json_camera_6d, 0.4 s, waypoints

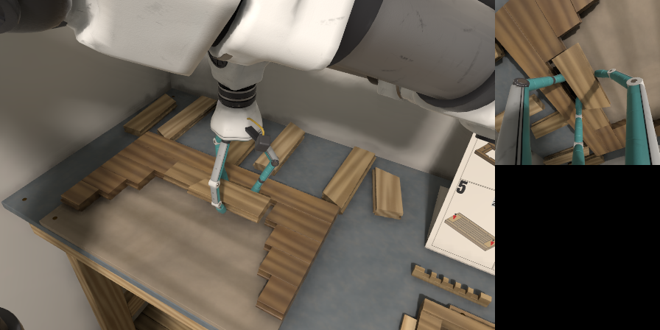R -23 51 723, -3 76 65, -100 -2 -2, 64, tips 0 -32 199, 41 22 201, -30 21 199. Base. Camera 563, 3 -76 -65
{"arm": {"position": [-0.023, 0.051, 0.723], "rotation": [0.003, 0.648, -0.762, -1.000, -0.021, -0.022], "gripper": 0.064, "thumb": [0.000, -0.032, 0.199], "index": [0.041, 0.022, 0.201], "middle": [-0.030, 0.021, 0.199]}, "base": [0.000, 0.000, 0.000]}

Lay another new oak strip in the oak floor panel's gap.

{"arm": {"position": [-0.023, 0.071, 0.741], "rotation": [-0.001, 0.647, -0.762, -1.000, -0.024, -0.020], "gripper": 0.049, "thumb": [0.000, -0.026, 0.198], "index": [0.020, 0.011, 0.197], "middle": [-0.017, 0.021, 0.197]}, "base": [0.000, 0.000, 0.000]}
